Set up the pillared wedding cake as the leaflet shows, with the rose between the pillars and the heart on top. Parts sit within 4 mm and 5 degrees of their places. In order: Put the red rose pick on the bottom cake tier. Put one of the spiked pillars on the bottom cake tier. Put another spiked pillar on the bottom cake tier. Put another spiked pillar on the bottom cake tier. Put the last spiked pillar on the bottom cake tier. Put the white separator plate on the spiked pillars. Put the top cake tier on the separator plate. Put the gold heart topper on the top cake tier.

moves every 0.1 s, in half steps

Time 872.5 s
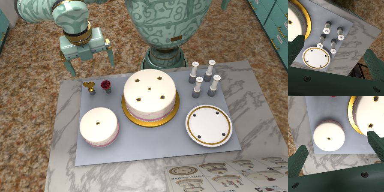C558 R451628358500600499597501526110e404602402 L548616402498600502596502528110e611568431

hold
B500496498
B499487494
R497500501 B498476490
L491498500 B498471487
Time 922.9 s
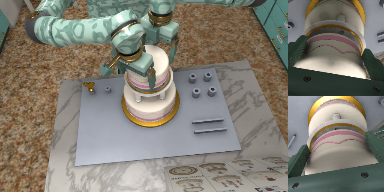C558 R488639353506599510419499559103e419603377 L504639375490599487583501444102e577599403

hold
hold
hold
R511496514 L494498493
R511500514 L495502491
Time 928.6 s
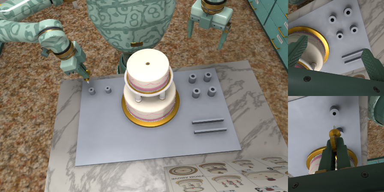C558 R435659376523597502497499600005e357618405 L545633385500600502583501444100e601598427

R553406492
R564416490
R574420488
R577420487
R578424488
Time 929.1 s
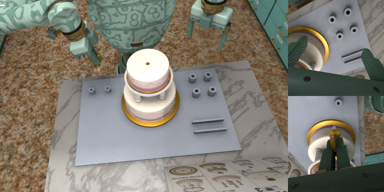C558 R453637373523597502496499600005e372604392 L545633384500600502583501444100e601598427

R578426490
R583430488
R588432486
R589434484
R589436484
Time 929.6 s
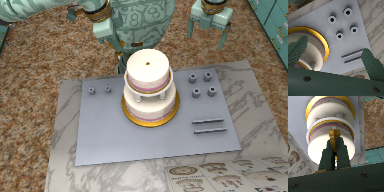C558 R475619369523597502496498600005e395589384 L545633384500600502583501444100e601598427

R589440484
R590448487496500498500
R579478487
R562510485
R535530488499500497500
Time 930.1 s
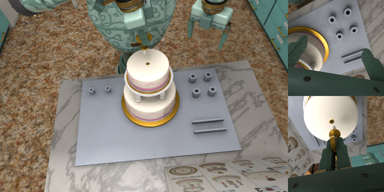C558 R495613365523597501496499600005e417582383 L545633385500600502583502444100e601598427

R510534494
R498522499
R497508501
hold
hold
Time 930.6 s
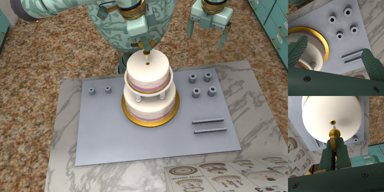C558 R496617365524597501496500600005e417586382 L545633385500600502583502444100e601598427

R501512498499500497500
R501526498500500496500
R501542498
R500550500
R500544500
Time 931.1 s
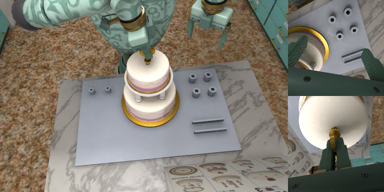C558 R496626364525597501496500600005e415591380 L545633384500600502583502444100e602598427

R499530502
R499514502
hold
hold
R500502500500500500529
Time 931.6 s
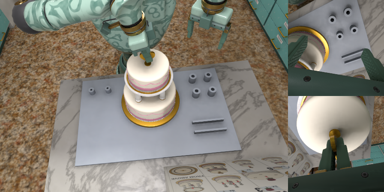C558 R496629364526597501496500600006e415594379 L545633385500600502583502444100e602598427

hold
hold
hold
R499484502
R498458504
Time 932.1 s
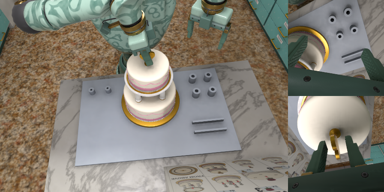C558 R496627364526597501496500600034e415594379 L545633384500600502583502444100e601598427

R488432503
R470412503
R441416499
R414444495501500503500
R396472491
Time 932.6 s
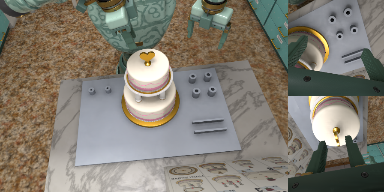C558 R482609364525597501496500600034e407583384 L545633385500600502583502444100e602598427

R387492491
R387506491501498503500
R395512493
R412514494
R435512496501500503500
